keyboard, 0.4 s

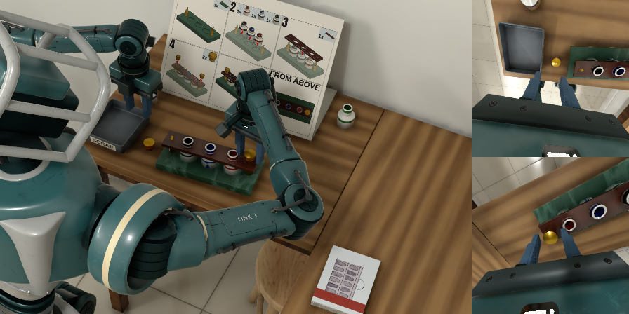R 56 1322 1158, 0 100 -1, -83 1 56, 41. L -198 1281 1253, -1 100 0, 85 0 -52, 37. Base. Camera 1412, 1 76 65, 100 -2 0

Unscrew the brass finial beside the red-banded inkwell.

R> w1 e27
